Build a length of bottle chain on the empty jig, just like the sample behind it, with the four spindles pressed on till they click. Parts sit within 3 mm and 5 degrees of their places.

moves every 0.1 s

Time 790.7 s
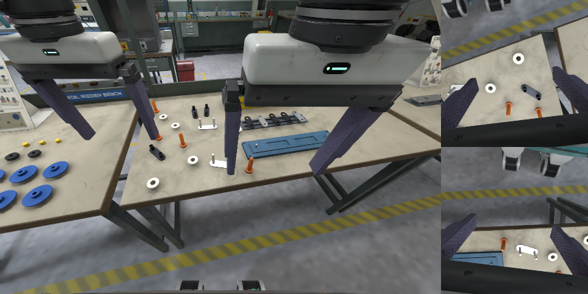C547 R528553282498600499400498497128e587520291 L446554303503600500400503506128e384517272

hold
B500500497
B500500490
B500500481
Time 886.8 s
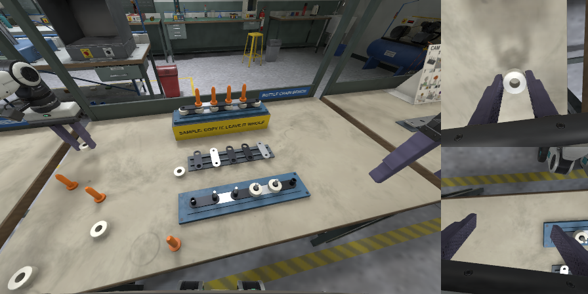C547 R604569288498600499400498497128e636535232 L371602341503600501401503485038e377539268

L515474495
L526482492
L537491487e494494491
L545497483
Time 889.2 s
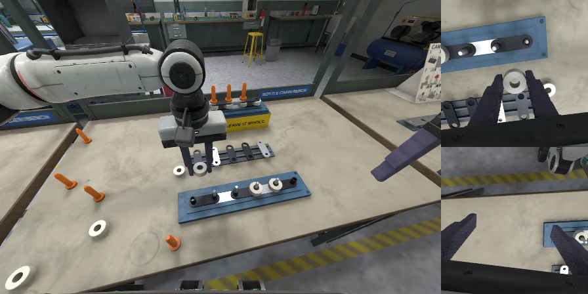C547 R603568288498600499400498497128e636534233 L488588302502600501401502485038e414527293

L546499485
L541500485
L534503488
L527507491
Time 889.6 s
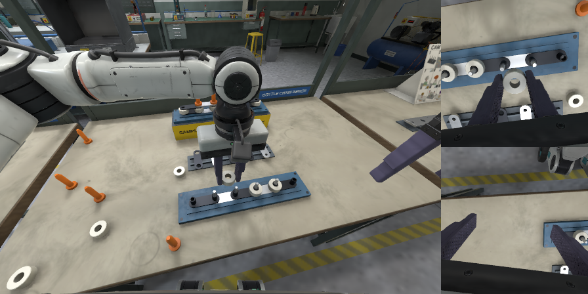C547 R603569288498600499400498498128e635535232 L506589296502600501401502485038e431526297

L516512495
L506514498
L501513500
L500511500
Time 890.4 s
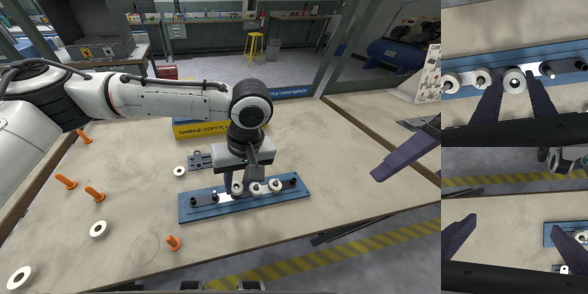C547 R603569288498600499400498497128e636535232 L511598295503600501401503485038e435531298

L500504500
L500503500
L500502500
hold
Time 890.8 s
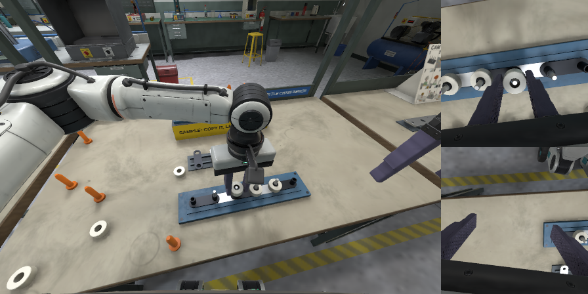C547 R604569288498600499400498497128e636535232 L511600295503600501401503485038e435532298

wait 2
L500501500
hold
L500502499
L500503499
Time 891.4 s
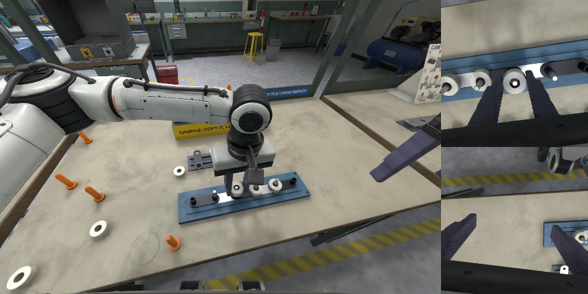C547 R604569288498600499400498497128e636535232 L511600295503600501401503485038e435533298

L500503500
L500503500
L500503500
L499502500
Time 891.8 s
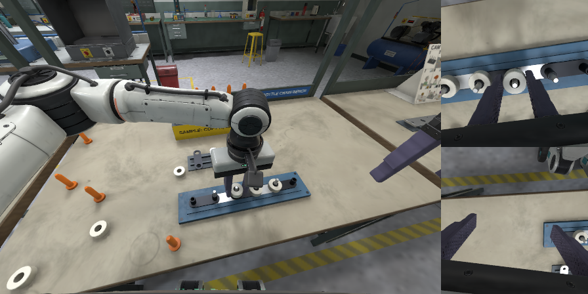C547 R604569288498600499400498497128e636535232 L511602295503600501401503485038e435533298

hold
hold
hold
L501502500
L501505500
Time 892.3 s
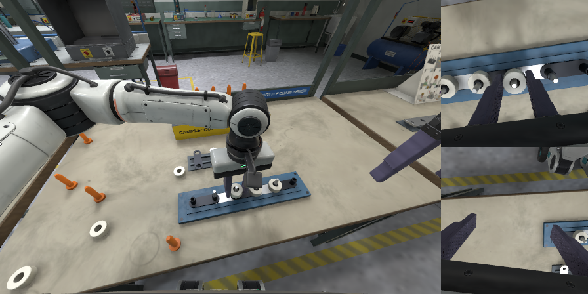C547 R604569288498600499400498497128e636535232 L511602295503600501401503485038e435534298

L501507500e501500500
L500507500
L500506500
L500505501
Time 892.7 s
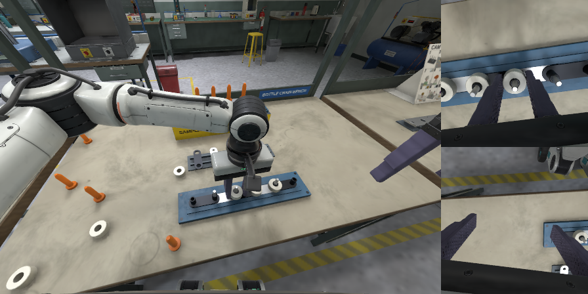C547 R604568288498600499400498497128e636535233 L511605295503600501401503485038e435534298

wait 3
L501500500500500500514
L501500500500500500513
hold
hold
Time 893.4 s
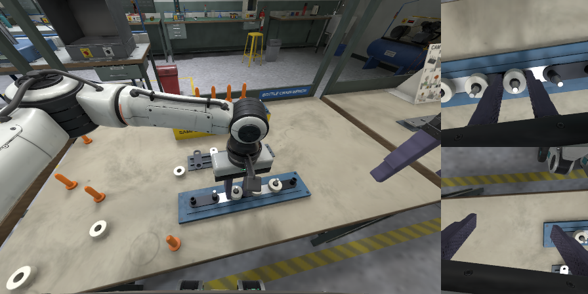C547 R603568288498600499400498497128e636535233 L511606295503600501401503485038e436535299

L500500500
hold
hold
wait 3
L500496500
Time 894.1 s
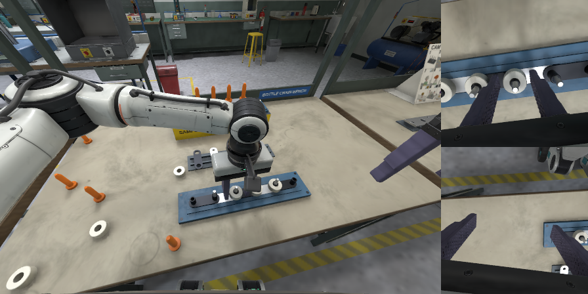C547 R603568288498600499400498497128e636535233 L511606295503600501401503485051e435535299

L500491500
L499482499
L498476498
L496473499
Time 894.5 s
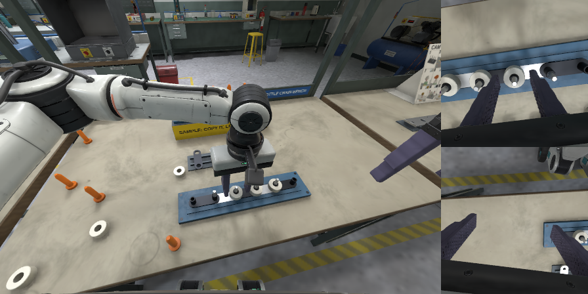C547 R604568288498600499400498497128e636535232 L511599294503600501401503485051e435531298

L491473499
L482478497
L471485495500501500500
L460492493e460494492
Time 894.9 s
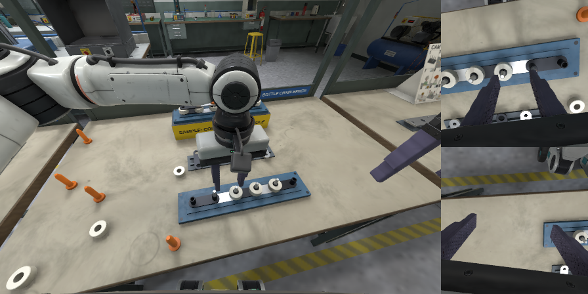C547 R603569288498600499400498497128e635535232 L503589293503600501401503486051e426527297

L452497492
L449499492499501501500
L450500491499502501500
L450502491
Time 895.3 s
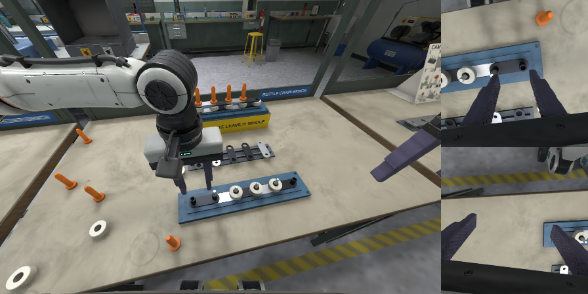C547 R604568288498600499400498497128e636535232 L481588289503600501401503487051e405527290

L449503490500501501500
L448502490500501501500
L447501490499502501500e453505461
L449502491e457505457
